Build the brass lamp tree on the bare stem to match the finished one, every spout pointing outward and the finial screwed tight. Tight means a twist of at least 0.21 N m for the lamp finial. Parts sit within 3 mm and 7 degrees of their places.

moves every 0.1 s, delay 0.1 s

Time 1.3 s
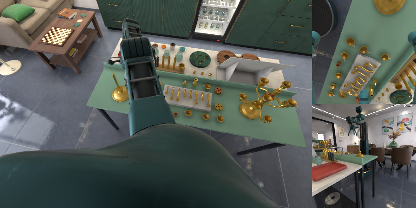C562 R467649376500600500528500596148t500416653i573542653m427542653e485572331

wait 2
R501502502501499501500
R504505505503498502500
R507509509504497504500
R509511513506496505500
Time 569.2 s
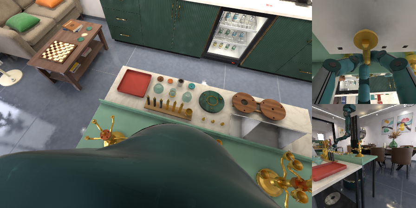C562 R588722278511582556429467562011t500492653i515508656m485509654e507645249

R500499500
R500499500499501500500
R501498500498501500500
R501498500497501500500
R501498500497501500500
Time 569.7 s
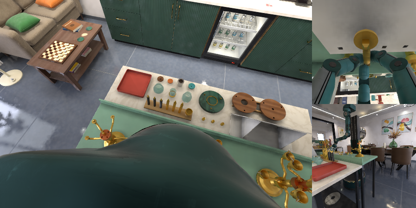C562 R588722278512583555430468563011t500492653i515508656m485509654e507645249

R501499500497501500500
R501499501497501500500
R501498501496501500500
R501498500496501500500
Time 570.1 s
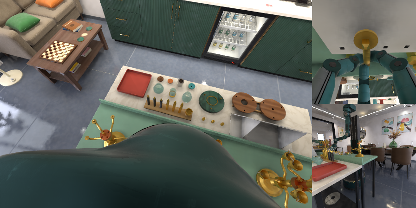C562 R588721278513585551431471566011t500492653i515508656m485509654e507645249

R501498500496501500500
R501499500497501500500
R501499501497501500500
R501499500497501500500
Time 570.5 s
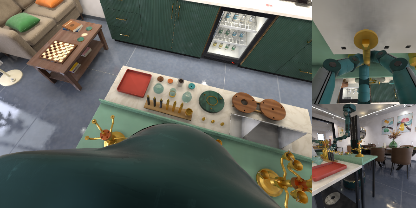C562 R589721278513588546432474568011t500492653i515508656m485509654e508645249

R501499500497501500500
R500499500497501500500
R499499500497501500500
R500499500
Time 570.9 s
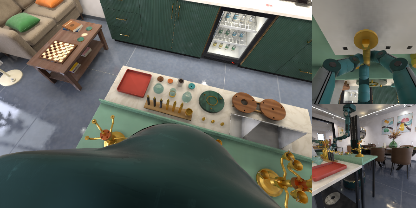C562 R589721278514589542433477570011t500492653i515508656m485509654e508645250

R500500499498500501500
hold
R500499500
hold
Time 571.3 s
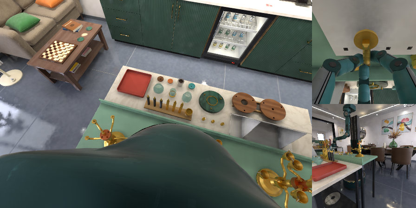C562 R589721278514591540433479571011t500492653i515508656m485509654e509645250

hold
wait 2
R499501500
R499502500499501500500
R499503501
